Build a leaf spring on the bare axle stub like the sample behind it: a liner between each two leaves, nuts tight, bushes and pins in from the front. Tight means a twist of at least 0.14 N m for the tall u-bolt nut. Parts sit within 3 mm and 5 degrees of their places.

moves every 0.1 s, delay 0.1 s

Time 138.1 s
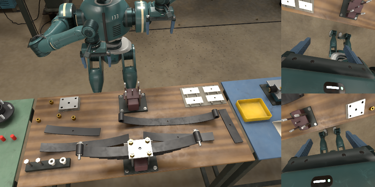C551 R447688442500600499400500493110e380665454 L525660477499600500400499493110e566626536

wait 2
L502500501500498500500
L506501501499495501500
L510502502499492501500
L513502503499489502500e506507511
L515503505499487503500e507509514
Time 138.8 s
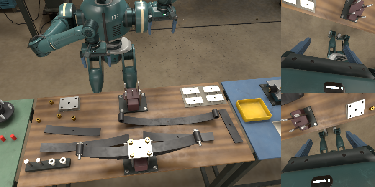C551 R447688442500600499400500493110e380665454 L528661477498600499401498484110e568627538

L517505506498484504500e509513516
L520507506498482504500e510517516
L521509506499480505500e511520516
L520512507500479506500e512524515
L519514507500478507500e513528514
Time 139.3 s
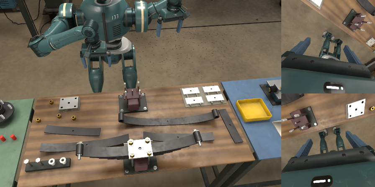C551 R447688442500600499400500493110e380665454 L538664480491599495412489454110e573635546

L517517505501477508500e513530511
L513520504502478509500e512531508
L509522502503479509500
L505524499504479509500
L500525496505480509500e510535494
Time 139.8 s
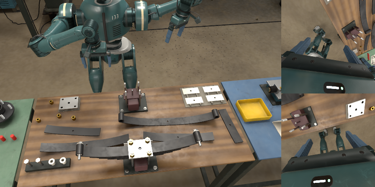C551 R447688442500600499400500493110e380665454 L545674482477597492440479423110e579652551

L495525494506482509500e509536488
L490523492507484508500e508535482
L485522490508486506500e506530477
L480520488508488504500e504527473
Re500499501 L477518488508489502500e502521470
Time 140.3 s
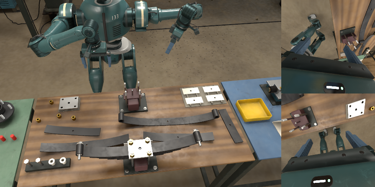C551 R447688442500600499400500493110e380665454 L541687478466594495469484406110e584669544

Re500499501 L475514487507490500500e500516468
L473511487506491498500e499510466
L473509488506492496500e497506465
L474508489505492495500e495500466
L476506491504493493500e494496468
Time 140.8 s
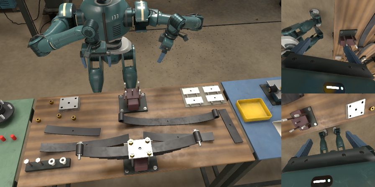C551 R447688442500600499400500493110e380664454 L527693472469595502485497401110e583677526

Re500501500 L477504493503493492500e492492470
Re500501500 L480503493502493491500e492488473
L483502494501494491500e491488475
L486501496500494491500e492486480
L489501497500495491500e492484483
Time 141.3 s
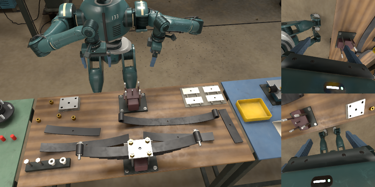C551 R447688442500600499400500493110e380665454 L516695468485599503497503400110e579672510

L491500497499495492500e493486486
L493500497499495493500e493487488
L495500498499496494500e495490491
L497500498499497496500e496493494
L498500499499498497500
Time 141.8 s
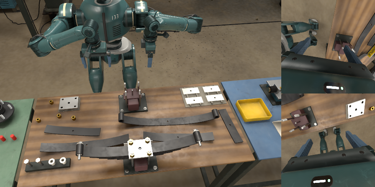C551 R447688442500600499400500493110e380664454 L512695467498600501506501400110e575665503

hold
hold
hold
R500498500 L500499500
R500493500e500493500 L500493500e500491500
R500484500e500485500 L500484500e500482500
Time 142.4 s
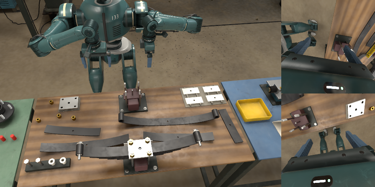C551 R447688442500600499400500493110e380664454 L512695466500600500508500400110e574664502

R500479500e500479500 L499479500e500477500
R500480500e500480500 L500480500e500479500
R500485500e500484500 L500485500e500484500
L500493500
hold
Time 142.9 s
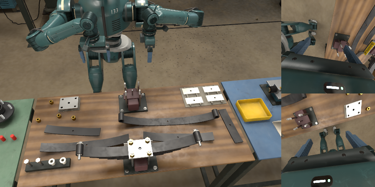C551 R447678442500600499400500493110e380655454 L512686466500600500508500400110e574654502

hold
hold
hold
B501501500
B507505501
B517512503
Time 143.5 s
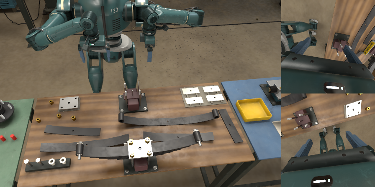C551 R447678442500600499400500493110e381655454 L512686466500600500508500400110e574654502

B528519505
B537526506
B544531507
B547534507
B547533507
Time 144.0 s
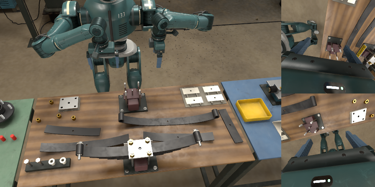C551 R460678428500600499400500491110e394655439 L525686453500600500509500400110e587654490

B544531507
B538526506
B529520505
B518513503
hold
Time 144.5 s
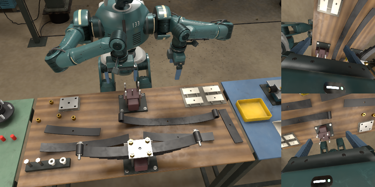C551 R480678408500600500401500489110e413655417 L544686434500600500512500401110e605654473

hold
hold
hold
hold
hold
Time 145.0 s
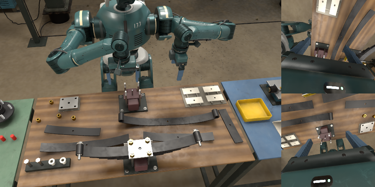C551 R481678407500600499401500489110e415655416 L546686433500600500512500401110e606654472

hold
R494492498500506500495e494491502 L506492497500495500496
R486488495500512500487e485481505 L514488493500489500488
R474498492500519500500e469480509 L525498487500484500500
R464515489500523500492e457484513 L535515482500480500491
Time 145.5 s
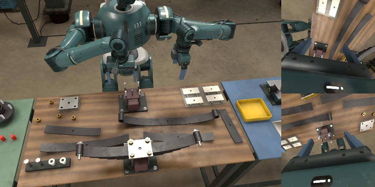C551 R479675406500600499400500497097e412651416 L548683432500600500519500402099e607653473

R459524487500525500500e453485517 L540525479500478500500
R458525487500526500491e454487520 L541527479500478499492
R458525487500526500500e461499517 L541526480500478499500
R459525487500526500492e465509515 L541526480499478500492
R459526486500526500500e468512515 L541526479499477500500
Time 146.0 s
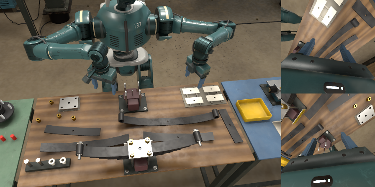C551 R458686400500600499409500541080e390646425 L568694422500600501555501416082e610659480

R459525486500526500491 L541526479499477499493
R458526487500526500500 L541526479500478499500
R458526487500525500492 L541526479500478500492
R459527487500525500500 L540526479499478500500
R461528487500526500500 L540527479499477499496
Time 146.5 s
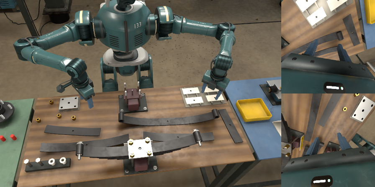C551 R436700393500600500438500578056e374653433 L590708411499600501584501445059e611663482

R464532488500526500500 L541527478499477499500
R467535489500526500500 L541526478500478499500
R472540491500526500500 L541526478500478499500
R476543492500525500500 L539528479499478500500
R482547494500522500500e496511504 L533533482499478500500
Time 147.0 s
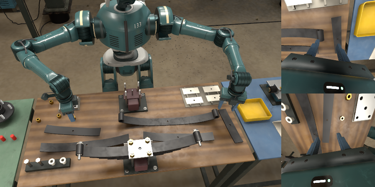C551 R418718387500600500481500598056e366661440 L612722400500600501599500483055e608667475

R488546496500518500500e499511500 L526537486499479499500
R494539498500511500500 L515535490499484499500
R498530499 L507527495499488499500
R499516500 L501515497
hold
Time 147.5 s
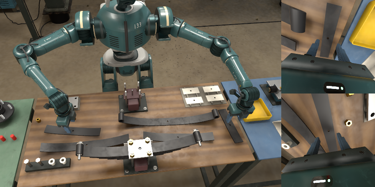C551 R412739385500600501507499600056e365667441 L623739394500600501599500516055e604674466

hold
L499500500500500500500
L500500500
hold
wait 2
R500509501 L499509501
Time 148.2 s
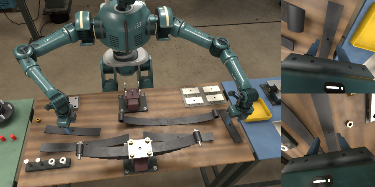C551 R412740386500600500507500600056e365668441 L623740394500600500598500518055e603674466

R499519503 L499518502
R499524502 L499522502500499501500
R499522501 L499520501e497505498
R500517500 L500515500e497503497
R500511500 L500510500
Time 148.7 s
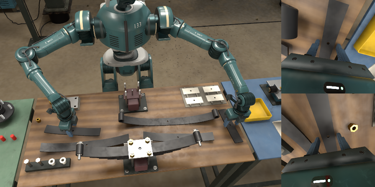C551 R412750386500600500507500600056e366670440 L623749395500600500598500519055e602677465

R500505500 L500506500
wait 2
R500501500 L500501500
R500502500 L500502500
R500503500500500501500 L500503500500500499500
hold
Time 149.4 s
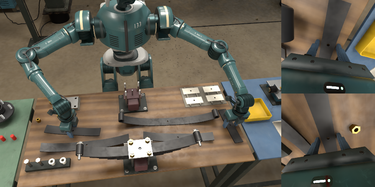C551 R412752386500600500507500600056e366671440 L623751395499600500598501519055e602678464

R500502500500500500500
hold
hold
R500501500 L500501500
R499500501500500500460 L500500501500501500460
R499500501500500500460 L500499501500501500460
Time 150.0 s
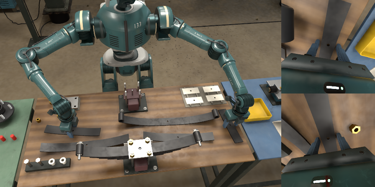C551 R412752386500600500507500600056e366672440 L623751394500600500598500519055e602678464

R499500500500500500460 L500499500500500499460
R500500500500500500460 L500499499500500500490
R500500500500500500490 L500497499500500500490
R500500500500500500490 L499486500500500500490
R500500500500500500490 L498472500500501500500
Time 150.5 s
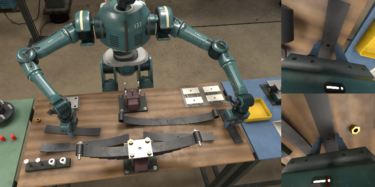C551 R412752387500600500507500600045e366671440 L623750395500600500598500518045e602678465

L493457501500504500500
L487449503500507500500
L478449506500512500500
L469455509500515500500
L460464511500517500500
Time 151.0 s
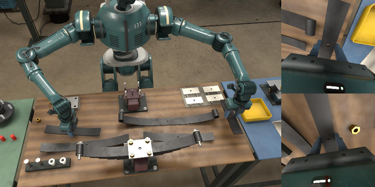C551 R412752387500600500507500600045e366671440 L616728397500600500600500505045e606670470

L454471512500517500500
L449480513500518501500
L446486514500518501500
L446489515501517501500e501495501
L445489514501517501500e499495497
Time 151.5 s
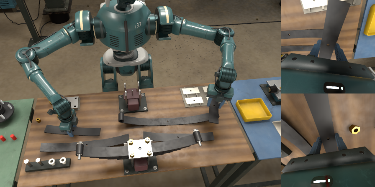C551 R412752387500600500507500600045e366671440 L591716403501600499596499473045e609666476

L445490514500517501500e496497493
L445490515500518500500e496498490
L446490515500518500500e494496487
L446490514500518501500e492495483
L446490515501517501500e490496480
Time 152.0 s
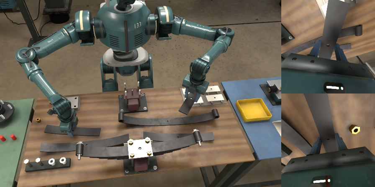C551 R412752387500600500507500600045e366671440 L563711411501600499583499444045e608664473

L446490515501517500500e486494475
L446490515500517500500
L446490514500517501500
L447490514500517501500
L447490514500517500500
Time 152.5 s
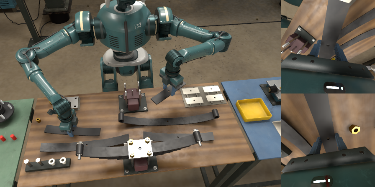C551 R412752387500600500507500600045e366672440 L535707419500600500562500422045e600661459

L447489514500517500500
L447489515500518501500
L447490514500517501500
L448492514501517500500
L450499514500517500500
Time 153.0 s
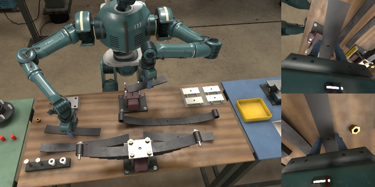C551 R412752387500600500507500600045e366672440 L507702426500600500535500406045e582658443

L455507513500516501500
L471516508500513501500
L487520503500509501500
L497515501
L499505501500501500500
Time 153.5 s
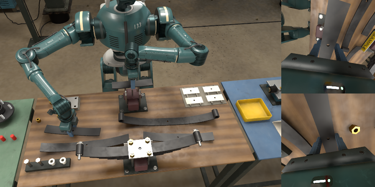C551 R412752387500600500507500600045e366672440 L491709431500600500512500401045e566660433

hold
hold
hold
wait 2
L500501501
L500504501e501500500
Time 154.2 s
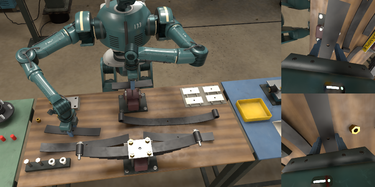C551 R412752387500600500507500600045e366672440 L491709431500600500512500401045e566661433

L500504501e501499500
L500500500500499500500e500498500
Le500499500
hold
hold
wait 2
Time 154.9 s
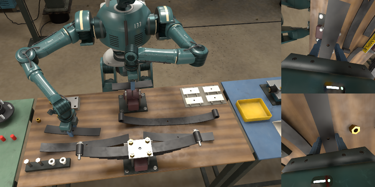C551 R412752387500600500507500600045e366671440 L491711431500600500513500401045e566661433

L499507500
L499515500
L500519501
L500517501
L500514501
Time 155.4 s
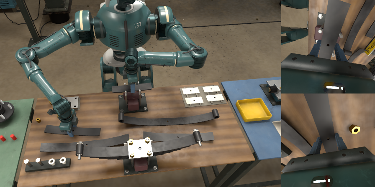C551 R412752387500600500507500600045e366671440 L491717431500600500513500401045e566664433

L500512500
L500514500
L499520500
L499521500
L499519500
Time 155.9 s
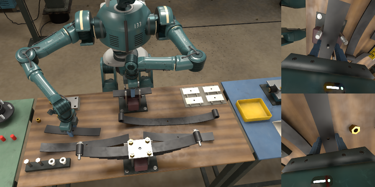C551 R412752387500600500507500600045e366671440 L491726431501600500513500401045e566668433

L499511500
hold
hold
L499500501500501501514
L499500501500501501512
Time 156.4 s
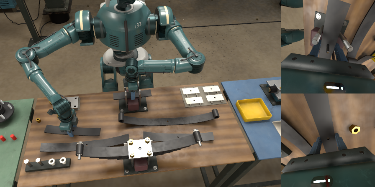C551 R412752387500600500507500600045e366671440 L491731431501600500513500401045e565671433

hold
hold
L501497500
L501486500
L502472499
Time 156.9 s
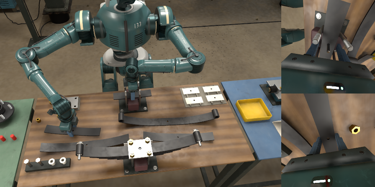C551 R412752387500600500507500600045e366671440 L491730431500600500512500401057e566671433

L508459499
L516453500
L530458502
L542469502500499499500
L551484502
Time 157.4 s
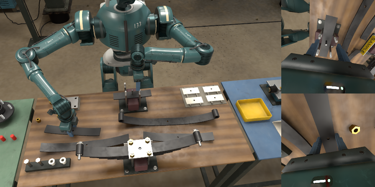C551 R412752387500600500507500600045e366671440 L500709432499600500512500401057e573661436

L555496503
L557506504
L556509503500500500503e543507546
L556510503e539506550
L556510503500500499496e533505551
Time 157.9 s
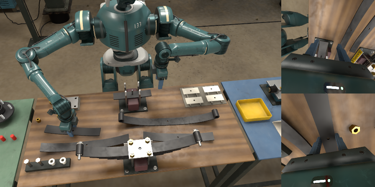C551 R412752387500600500507500600045e366671440 L529709433499600499513499401060e597662456

L556511503e528505552
L556511503501500499497
L556510502
L555511503
L553516503
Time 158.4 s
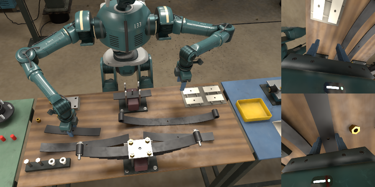C551 R412752387500600500507500600045e366672440 L558714434500600500513500401055e612665484

L550523502
L541533502
L530541502
L516538501499501500500
L507530500
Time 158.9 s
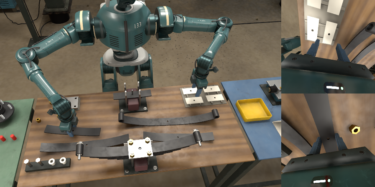C551 R412752387500600500507500600045e366672440 L580731436500600501513501401055e615667501

L502516500
L500506500
hold
hold
hold
L501510499
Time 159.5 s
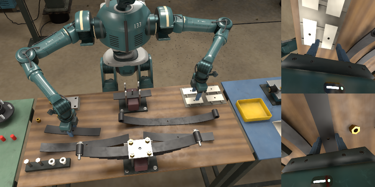C551 R412752387500600500507500600045e366672440 L581737436500600500512500401055e615668502

L501520499
L501525500
L500523500
L500517500
L500511500
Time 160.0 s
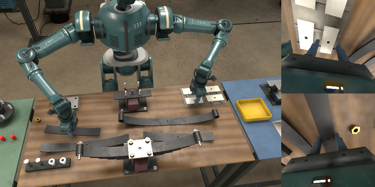C551 R412752387500600500507500600045e366672440 L581746435500600500512500401055e614670500

hold
hold
hold
hold
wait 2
L501499499500499500460
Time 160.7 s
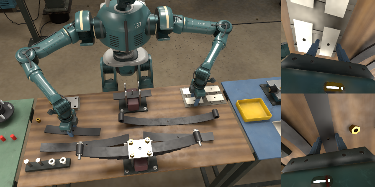C551 R412752387500600500507500600045e366672440 L581749435500600500512500401055e614671499

L501499499500499500460
L501500500500500500460
L500500500500500500490
L500498500500500500490
L499487500500500500490
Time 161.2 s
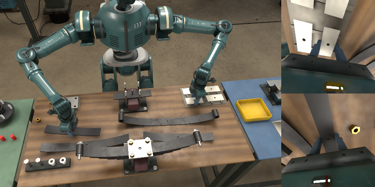C551 R412752387500600500507500600045e366672440 L581748435500600500513500401044e614671499

L497474500
L491462500
L483456499
L472457498e500494486
L463464498e498494476
